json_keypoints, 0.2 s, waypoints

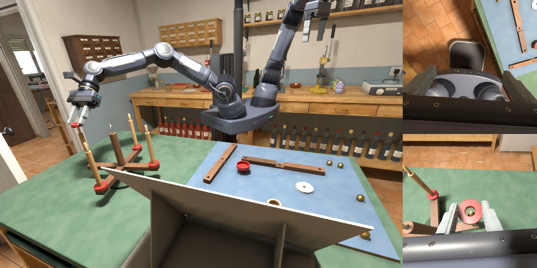R -35 -870 250, 45 -55 -70, -78 -63 0, 38. L 377 -8 469, 0 0 -100, 0 -100 0, 110. Base. Camera 766 -880 459, -74 53 -42, 61 79 -7
{"right": {"points": [-89.0, -803.8, 334.3, -12.5, -851.7, 250.0, -57.6, -888.3, 249.9]}, "left": {"points": [377.1, -8.6, 589.1, 376.9, -73.4, 469.0, 376.9, 56.6, 469.2]}, "base": [0.0, 0.0, 0.000]}

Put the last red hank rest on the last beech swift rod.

{"right": {"points": [-91.6, -801.6, 327.2, -16.9, -855.1, 246.3, -54.6, -885.7, 246.3]}, "left": {"points": [377.1, -8.7, 589.1, 376.8, -73.6, 469.1, 376.8, 56.4, 469.2]}}
